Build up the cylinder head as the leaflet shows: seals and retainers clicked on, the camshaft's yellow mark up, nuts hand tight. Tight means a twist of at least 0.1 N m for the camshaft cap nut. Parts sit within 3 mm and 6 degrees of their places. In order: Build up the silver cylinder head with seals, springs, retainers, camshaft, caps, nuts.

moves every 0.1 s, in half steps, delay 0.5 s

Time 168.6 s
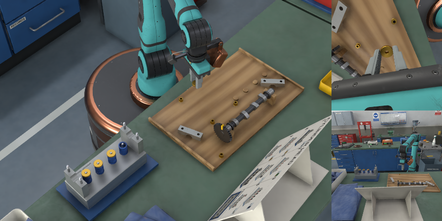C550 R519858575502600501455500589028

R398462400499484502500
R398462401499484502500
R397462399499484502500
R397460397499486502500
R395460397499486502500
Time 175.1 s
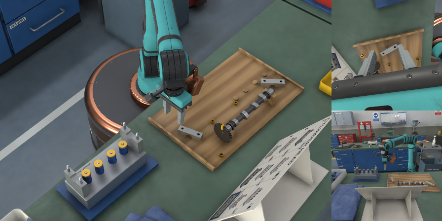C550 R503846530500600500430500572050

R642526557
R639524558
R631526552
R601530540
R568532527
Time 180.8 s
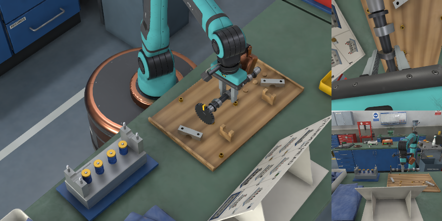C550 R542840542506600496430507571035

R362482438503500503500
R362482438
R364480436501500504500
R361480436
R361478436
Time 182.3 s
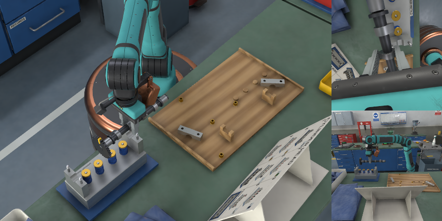C550 R465830505501600500430501571035

R472582495
R486562500
R494536503
R497518503
R497508503
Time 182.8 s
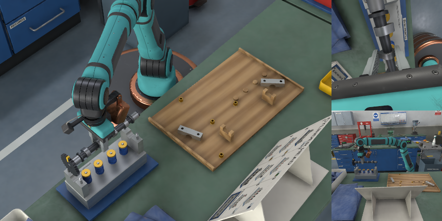C550 R443838495500600501430499571035

R497504503
hold
R500496503
hold
R500490503
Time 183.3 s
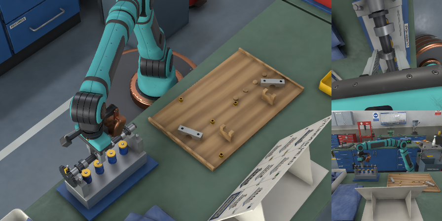C550 R441850494500600501430499572035

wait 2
R500498503501500501500
R500506503504500504500
R499512501
R497514500
R497512500
R497508500
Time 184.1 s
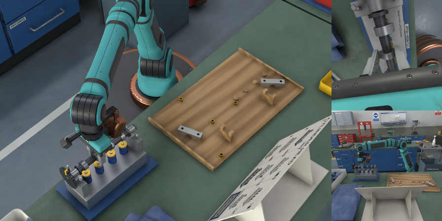C550 R441851494500600501430499572035

R499504501
hold
hold
hold
R499500501500500500514
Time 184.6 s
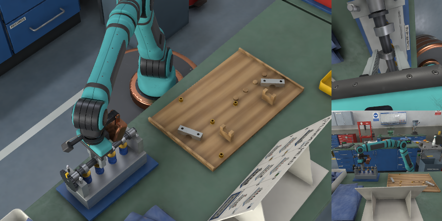C550 R441855494498600503430497571035

R499500501500500500509
hold
hold
R500496503
R500480503
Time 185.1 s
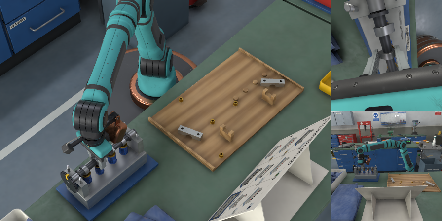C550 R441857494498600503430496571035

R501460501
R507428507
R517402514
R546398531499496499500
R571410548499492499540
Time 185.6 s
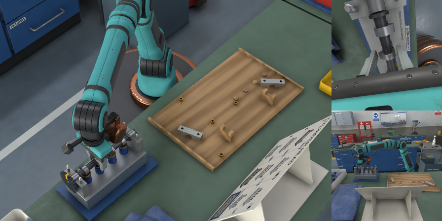C550 R441857493498600503430496571044

R598440563499490499540
R614472576499488499540
R623496582499486499529
R626510585499484499500
R625514586499484499500
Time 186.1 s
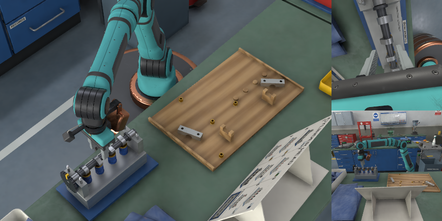C550 R445842496498600503430497571044

R624516586499486498500
R622518586499486498500
R621518586499486498500
R623518583500484497500
R623520581499484496500
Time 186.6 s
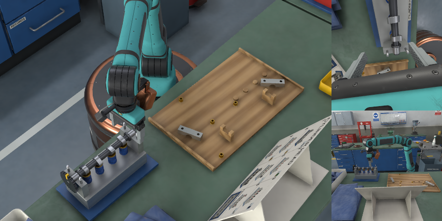C550 R467839510498600502423498564096

R619532576499484496500
R610546571498486497500
R595568561499486498500
R579588550501488497500
R556604537501490497500
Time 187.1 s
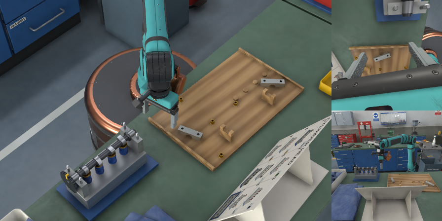C550 R491843526499600501417498556096

R537610525
R519598515
R509578509
R503548505
hold
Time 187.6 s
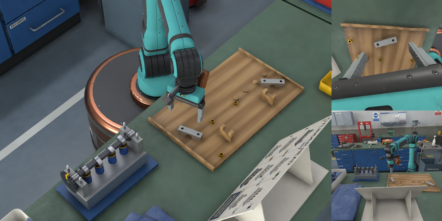C550 R511855538500600500412499548096

hold
hold
hold
R496512502500498500500
R496524502500496500500
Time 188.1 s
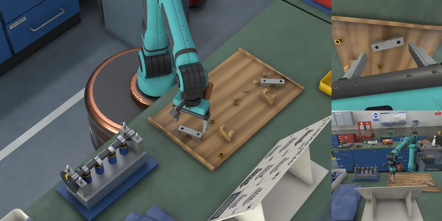C550 R515871540500600501412500547096

R496538502
R497544504500496500500
R498542505
R498538505
R498524505
R499512503
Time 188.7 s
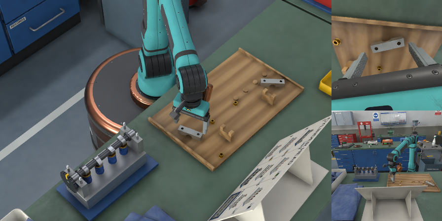C550 R514873540501600501411500546096

hold
R499500503500500500460
R499498503500500500460
R499498503500500500460
R499498503500500500490
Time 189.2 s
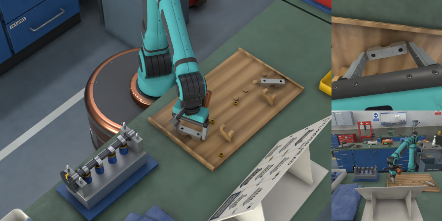C550 R514882540500600501410500544096

R499494503500500500490
R499480503500500500490
R498462501
R500448500
R500442500
R501456502
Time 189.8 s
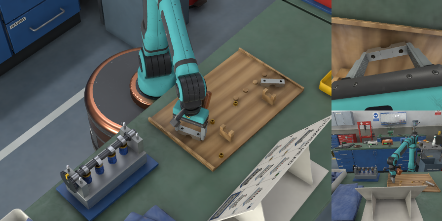C550 R514882540500600501410500544086

hold
hold
hold
hold
R499480503
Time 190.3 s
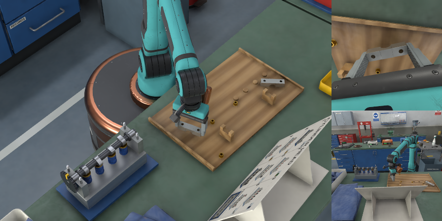C550 R514875540500600501410500544086

R494460501
R479430495
R462410485498504501500
R431406474500512500500
R406414464500518500500
R387426455500524500500
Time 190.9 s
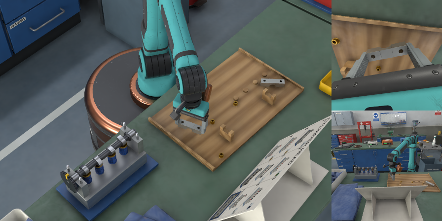C550 R514873540500600501410500544086

R377432451498526501500
R375434451498528501500
R376434451498528501500
R378436451500528503500
R378438452500526503500
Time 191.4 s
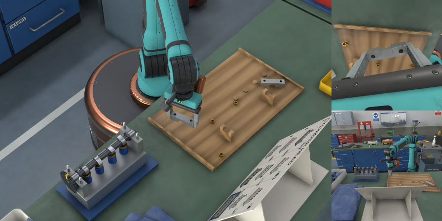C550 R506858536501600501413500548086

R392452456501522502500
R412468466500516500500
R443486480
R468500490
R486506497499502501500
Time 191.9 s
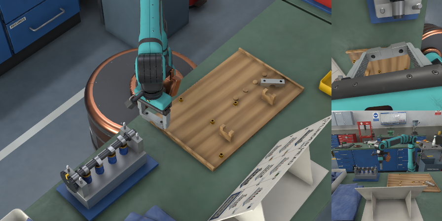C550 R482846526501600500423501563086

R493510501
R497510503
R499508504
R499506504
hold
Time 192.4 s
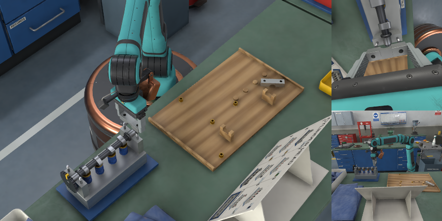C550 R467840520501600501430500571086

hold
hold
hold
R500504503
R500510503
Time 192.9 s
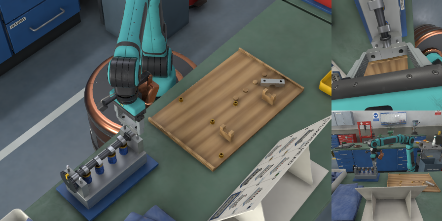C550 R466842519500600500430500572086

R500518503
R497522503
R497530503
R497536506
R499538504
R500530503
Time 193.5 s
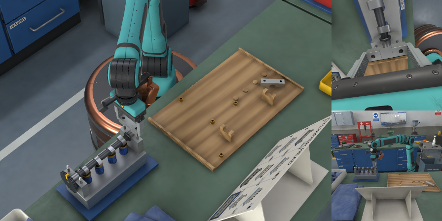C550 R466844519500600500430500572086

R500518503
hold
hold
hold
R497502503500500500514
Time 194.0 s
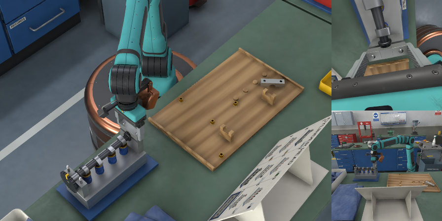C550 R466851520500600500430500572086

R497502503500500500507
hold
hold
R500486503
R501470501
R517458511
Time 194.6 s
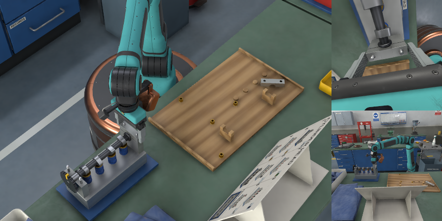C550 R466853520500600500430500571100

R544452529500498500500
R575462552500496500500
R601484569500492500500
R613506576500486500503
R619518579500482500500
